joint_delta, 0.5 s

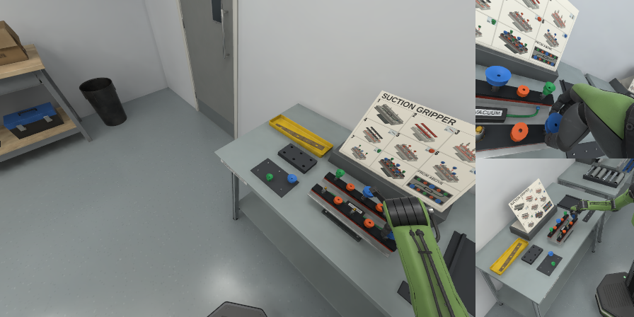R joints 4 35 109 -101 72, 440 -421 992, 0 0 -100, 34 -94 0, 29, tips 14 25 124, 24 68 125, 4 70 125, -11 43 56. Torso joints 844. Base. Camera 125 14 1598, 66 11 -74, 17 -99 0

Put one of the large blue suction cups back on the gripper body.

R502502504485511485t504535486i497483494m501481493r500499500 B500500500
